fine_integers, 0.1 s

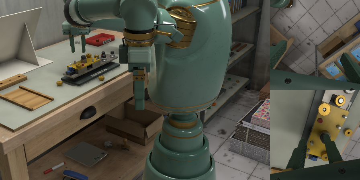R 453 -133 135, -1 0 -100, -100 5 1, 35. L 184 578 276, 0 0 -100, 0 100 0, 110. Base. Camera 181 1317 638, 2 -90 -43, -100 -1 -1
45295,-13304,13518,21610,-22739,-93,3536,18433,57760,27590,0,-31406,-9,11000,0,0,0

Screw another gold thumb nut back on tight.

47560,-9893,14048,25993,-17743,-2,3536,18435,57749,27603,-1,-31411,2,11000,-2,-14,-6
